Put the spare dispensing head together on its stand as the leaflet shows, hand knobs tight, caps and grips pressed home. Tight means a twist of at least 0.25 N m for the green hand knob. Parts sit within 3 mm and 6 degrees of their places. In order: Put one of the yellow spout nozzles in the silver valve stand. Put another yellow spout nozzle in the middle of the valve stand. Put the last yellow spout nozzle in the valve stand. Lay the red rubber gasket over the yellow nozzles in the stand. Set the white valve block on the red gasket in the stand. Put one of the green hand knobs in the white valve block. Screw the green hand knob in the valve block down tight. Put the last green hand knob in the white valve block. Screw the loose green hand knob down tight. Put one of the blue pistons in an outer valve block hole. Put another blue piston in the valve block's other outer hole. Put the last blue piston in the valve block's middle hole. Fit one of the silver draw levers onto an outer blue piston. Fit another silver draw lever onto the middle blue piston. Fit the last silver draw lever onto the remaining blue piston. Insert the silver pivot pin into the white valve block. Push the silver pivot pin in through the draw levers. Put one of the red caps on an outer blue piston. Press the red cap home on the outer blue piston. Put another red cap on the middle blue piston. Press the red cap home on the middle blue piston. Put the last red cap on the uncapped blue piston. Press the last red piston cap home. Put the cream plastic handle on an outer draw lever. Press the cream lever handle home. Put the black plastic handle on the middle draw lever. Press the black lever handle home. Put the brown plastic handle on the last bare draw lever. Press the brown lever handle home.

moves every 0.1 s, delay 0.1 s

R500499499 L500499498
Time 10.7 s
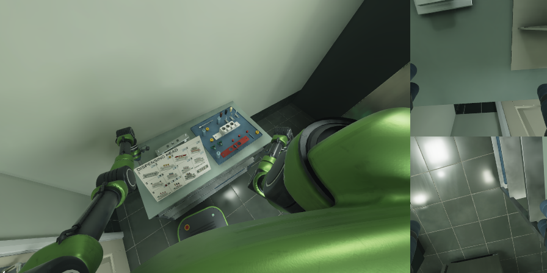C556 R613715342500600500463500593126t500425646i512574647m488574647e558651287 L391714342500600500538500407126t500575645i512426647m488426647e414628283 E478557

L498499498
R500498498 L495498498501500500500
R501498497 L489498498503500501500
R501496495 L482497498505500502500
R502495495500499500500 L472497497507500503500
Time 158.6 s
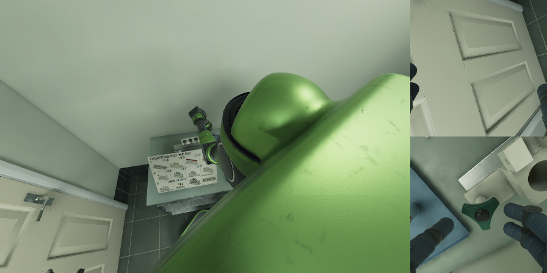C554 R501714406501600500403501523054t500464645i512535647m488535646e510641329 L358698210434571527565571473126t500575645i512426647m488426647e469653197 E448555

R500499501500476500500
R500499500500476500500
R501499500500476500500
R500499500500476500500
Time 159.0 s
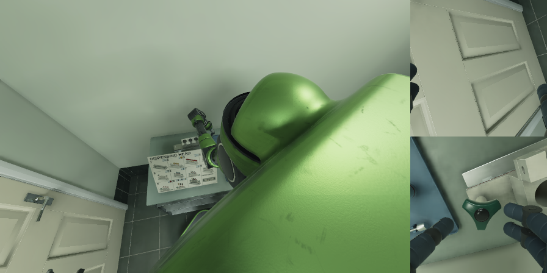C554 R501714406501600500400501496054t500464645i512535647m488535646e511643325 L358698210434571527565571473126t500575645i512426647m488426647e469653197 E448555

R500499499501476500500
R500499500501476500500
R501500499500476500500
R501499500500476500500
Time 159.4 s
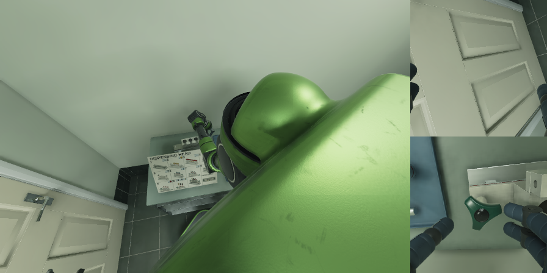C554 R501714407501600500405501469054t500464645i512535647m488535646e512646320 L358698210434571527565571473126t500575645i512426647m488426647e469653197 E448555

R501499500500476500500
R501499500501476500500
R501499500501476500500
R500499499501476500500
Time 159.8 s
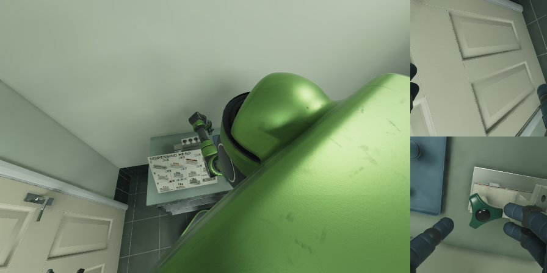C554 R501714407501600500417501444054t500464645i512535647m488535646e514648316 L358698210434571527565571473126t500575645i512426647m488426647e469653197 E448555

R500499499500476500500
R500499499500476500500
R499499500500476500500
R499500500500476500500
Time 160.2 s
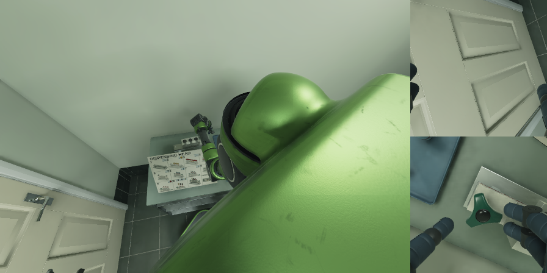C554 R501714407501600500435501424054t500464645i512535647m488535646e516649312 L358698210434571527565571473126t500575645i512426647m488426647e469653197 E448555

R500500500500476500500
R500499500501476500500
R500499500501476501500
R499500499501476501500
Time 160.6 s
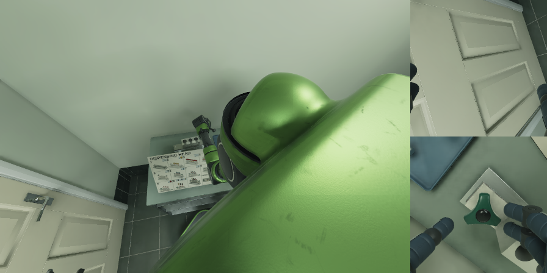C554 R500714407501600500458501409054t500464645i512535647m488535646e517650309 L358698210434571527565571473126t500575645i512426647m488426647e469653197 E448555

R499501500500476500500
R500505499500480500500
R500507500500485500500
R501510499
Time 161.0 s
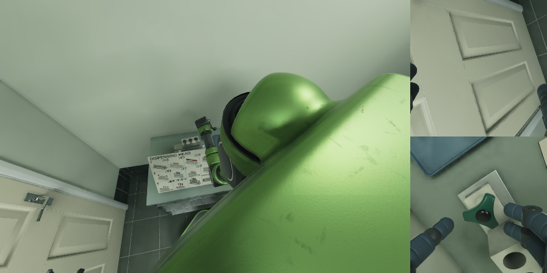C554 R500715408501600500481500402054t500464645i512535647m488535646e519651307 L358698210434571527565571473126t500575645i512426647m488426647e469653197 E448555

R500510499500496500500
R500510498
R501509498
R501506498
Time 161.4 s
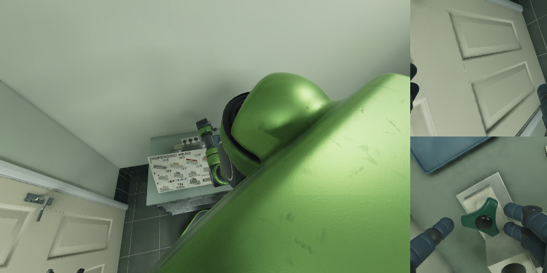C554 R500719407501600500484500401054t500464645i512535647m488535646e519651307 L358698210434571527565571473126t500575645i512426647m488426647e469653197 E448555

hold
hold
Rt500504500i500496500m500496500
Rt500505500i500495500m500495500
Ri500495500
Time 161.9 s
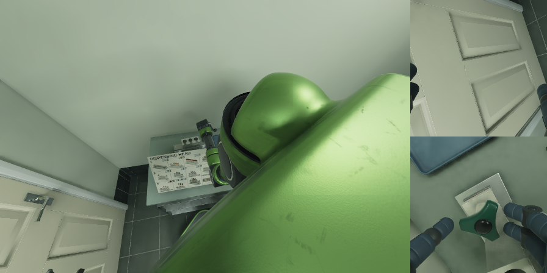C554 R500720407501600500484500401051t500465645i512534647m488533646e519651307 L358698210434571527565571473126t500575645i512426647m488426647e469653197 E448555

Rt500505500i500495500m500495500
Rt500505500i500495500m500496500
Rt500505500i500495500m500495500
Rt500501500i500495500m500501500
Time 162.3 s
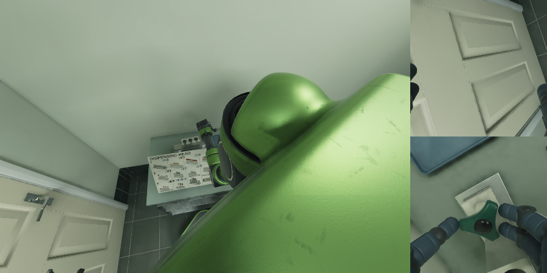C554 R500720407501600500484500401040t500471645i512528647m488529646e519651307 L358698210434571527565571473126t500575645i512426647m488426647e469653197 E448555

Ri500499500m500499500
Rt500506498i500496499m500495499
Rt500513497i500492498m500490498
Rt500516495i500488497m500488497
hold
Rt500515496i500488497m500488497
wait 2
R500499499500503500500
R501499499501506500500
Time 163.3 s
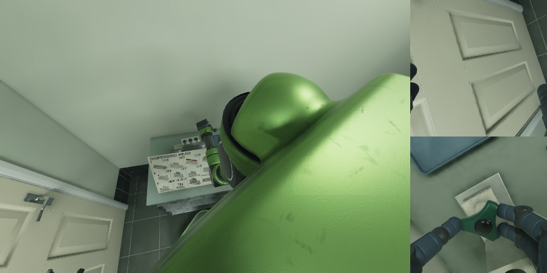C554 R500720407501600500484500401037t500473645i512527647m488528646e519651307 L358698210434571527565571473126t500575645i512426647m488426647e469653197 E448555

R501499499501513500500
R501499499501518500500
R501499499500523500500
R501499499500525500500
